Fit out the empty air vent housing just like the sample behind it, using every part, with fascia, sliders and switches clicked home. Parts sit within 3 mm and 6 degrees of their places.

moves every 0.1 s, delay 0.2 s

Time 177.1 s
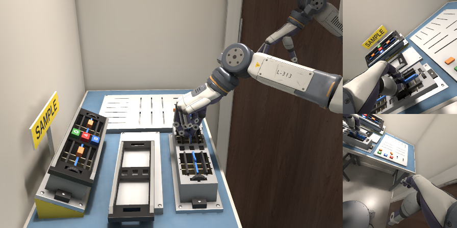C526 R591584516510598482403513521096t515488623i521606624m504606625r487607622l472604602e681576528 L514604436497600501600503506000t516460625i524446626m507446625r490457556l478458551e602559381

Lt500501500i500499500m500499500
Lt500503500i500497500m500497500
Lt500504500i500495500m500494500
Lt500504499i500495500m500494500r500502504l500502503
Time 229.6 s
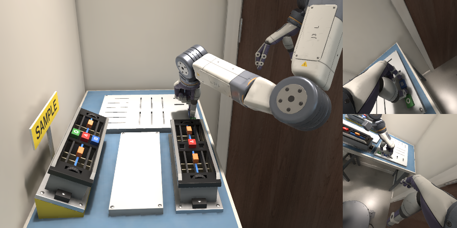C526 R591584516510598482403513521096t515488623i521606624m504606625r487607622l472604602e681576528 L518614488500600500505500400018t515476624i515430625m507457574r490460566l478461559e566568399

Lt500495500i500505500
hold
Lt500495500i500505500
Lt500496500i500505500
Lt500497499i500504499
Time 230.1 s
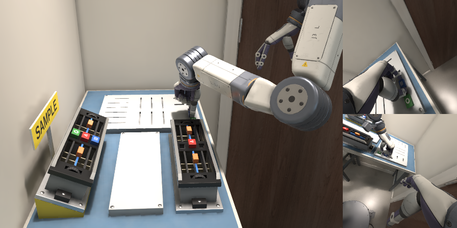C526 R591584516510598482403513521096t515488623i521606624m504606625r487607622l472604602e681576528 L518615488500600500505500400012t515473624i515433626m507457574r490460566l478461559e566568399

Lt500492498i501509498m500500498r500500498l501500498
Lt501487496i502514496m500500497r500500497
Lt501486496i502514496m500500497l501499497
Lt501485496i502515496m500500497r500500497
Lm500500497r500500497l501500498
Lm500500497r500500497l500500498
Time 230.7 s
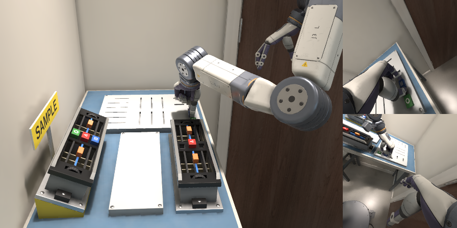C526 R591584516510598482403513521096t515488623i521606624m504606625r487607622l472604602e681576528 L518615488500600500505500400010t515471624i515435625m507457571r490460563l479460557e566568399

Lm500500497r500500497l500500498
hold
Lm500500497r500499497l500499498
L500495500
L500485500
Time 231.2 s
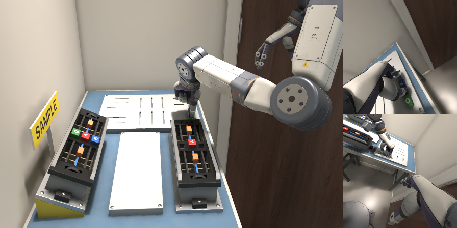C526 R591584516510598482403513521096t515488623i521606624m504606625r487607622l472604602e681576528 L518615488500600500505500400010t515471624i515436626m507457567r490460560l479460554e566568399

L500475499m500499498r500499498l500499498
L500470499e494497498
L501470496
L501471490m500499499r499498499
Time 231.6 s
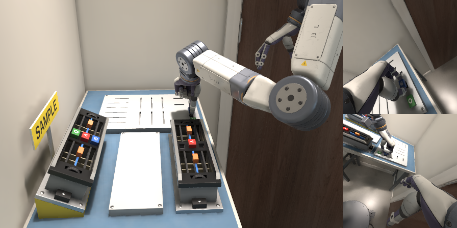C526 R591584516510598482403513521096t515488623i521606624m504606625r487607622l472604602e681576528 L518609488500600500505500400010t515471624i515436626m507456564r490459557l478459552e565567399

L501477483
L500484478
L500492481
L500497489
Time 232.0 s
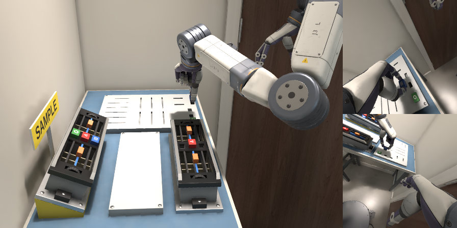C526 R591584516510598481403513521096t515488623i521606624m504606625r487607622l472604602e681576528 L519598484500600500505500400011t515471624i515436626m507455563r490457556l478458551e564565395

hold
hold
hold
L501499490
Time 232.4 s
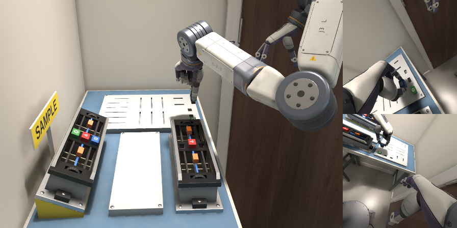C526 R591584516509598482403513521096t515488623i521606624m504606625r487607622l472604602e681576528 L519596479500600500505500400011t515471624i515436626m507455563r490457556l478458551e565563391

L501497477
L501496463
L502495455e524487474
L502495448e529485473
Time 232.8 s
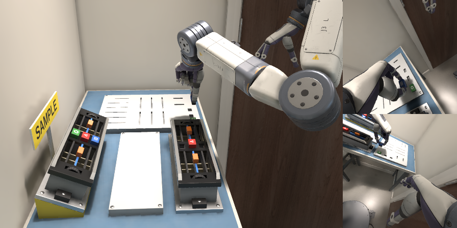C526 R591584516510598481403513521096t515488623i521606624m504606625r487607622l472604602e681576528 L519596475500600500505500400011t515471624i515436626m507455562r490457556l478458551e567562388

L502494443e531483473
L502494440
L502494439
L502494441
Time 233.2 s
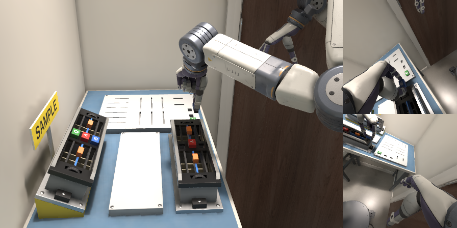C526 R591584516509598481403513521096t515488623i521606624m504606625r487607622l472604602e681576528 L519594456500600501505501400011t515471624i515436626m507455562r490457556l478458551e578556378

L502495445
L502502453
L501510464
L501519480
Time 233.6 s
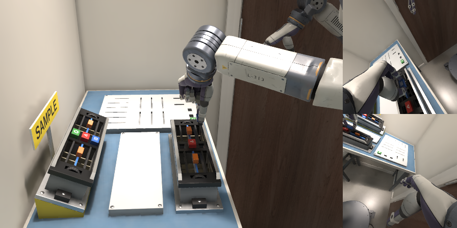C526 R591584516509598481403513521096t515488623i521606624m504606625r487607622l472604602e681576528 L520591432500600501505501400011t515471624i515436626m507455562r490457556l478458551e589548369

L500522492
L500516499
hold
L500501500
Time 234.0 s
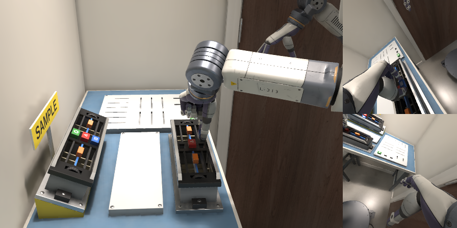C526 R591584516510598482403513521096t515488623i521606624m504606625r487607622l472604602e681576528 L520597422500600500505500400011t515471624i515436626m507455562r490457556l478458551e594547369

hold
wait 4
L500500499
L500501499
L500502499
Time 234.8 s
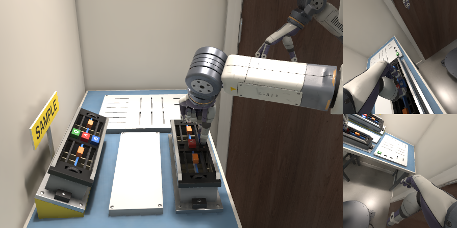C526 R591584516510598482403513521096t515488623i521606624m504606625r487607622l472604602e681576528 L520599422500600500505500400011t515471624i515436626m507455562r490457556l478458551e594548369

L500502500
L500503500
L500503500
L500503500
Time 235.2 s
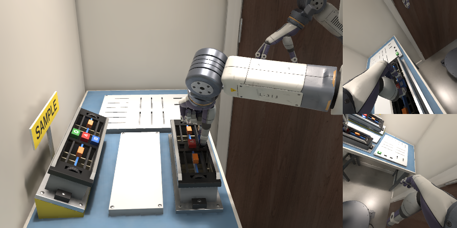C526 R591584516510598482403513521096t515488623i521606624m504606625r487607622l472604602e681576528 L520599422500600500505500400011t515471624i515436626m507455562r490457556l478458551e594548369

L500502500
L500503500
hold
hold
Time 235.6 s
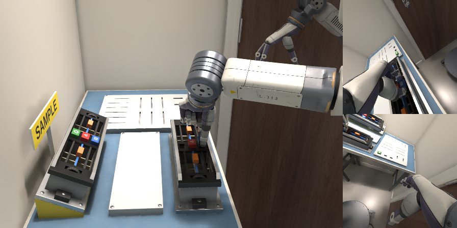C526 R591584516510598482403513521096t515488623i521606624m504606625r487607622l472604602e681576528 L520601422500600500505500400011t515471624i515436626m507455562r490457556l478458551e594548369

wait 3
L500502500
L500504500t501489497i502511496
Lt500496499i500504499
Lt500501500i500499500
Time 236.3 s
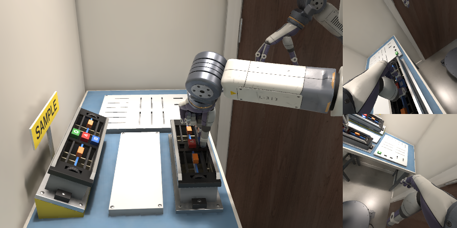C526 R591584516510598482403513521096t515488623i521606624m504606625r487607622l472604602e681576528 L520601422500600500505500400011t515471624i515436626m507455562r490457556l478458551e594548369

Lt500503500i500497500
Lt500505500i500495500
Lt500505500i500495500m500501505r500502504l500501504
Lt500502500i500497500m500502507l500501503
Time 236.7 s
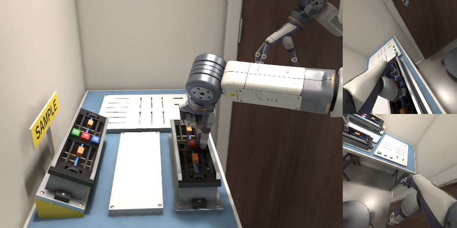C526 R591584516510598482403513521096t515488623i521606624m504606625r487607622l472604602e681576528 L520602422500600500505500400014t515473624i515433626m507455562r490457556l478458551e594548370

Lm499501508r500502507l501502506
Li500501500m499500506r500500504l500501503
Lm500500502r500500504l500500503
Lm500500502l500500502
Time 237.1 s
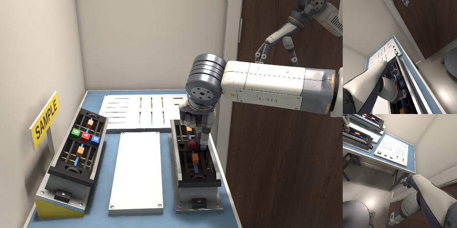C526 R591584516510598482403513521096t515488623i521606624m504606625r487607622l472604602e681576528 L520602422500600500505500400019t515477624i515429626m507457569r490459560l478460555e594548370

Lm500500502r500500502
Lr500500502
Ll501500501
Lm500500501r500501501
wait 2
